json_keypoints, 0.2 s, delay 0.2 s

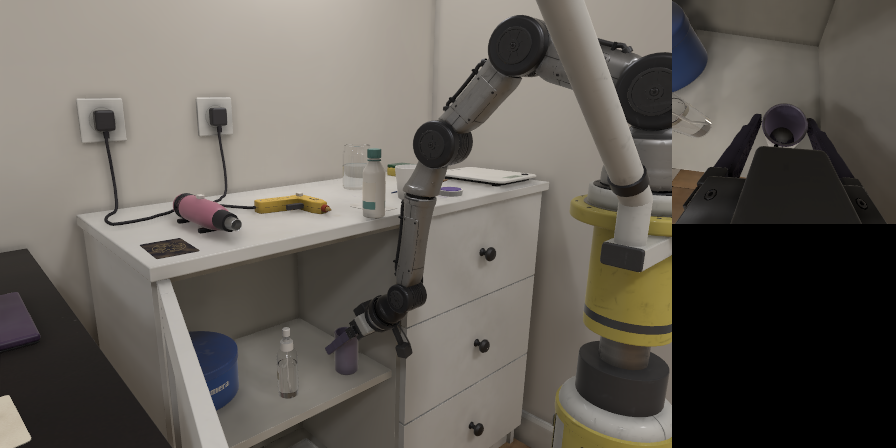R 527 74 61, 73 4 -68, 5 -100 0, 66. Camera -240 711 583, 75 -61 -24, -63 -78 -1
{"arm": {"points": [439.3, 69.6, 142.8, 524.6, 117.0, 60.9, 529.2, 31.6, 60.9]}}

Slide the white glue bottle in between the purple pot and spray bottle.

{"arm": {"points": [431.4, 69.0, 144.4, 516.8, 119.5, 62.8, 521.8, 28.2, 62.8]}}
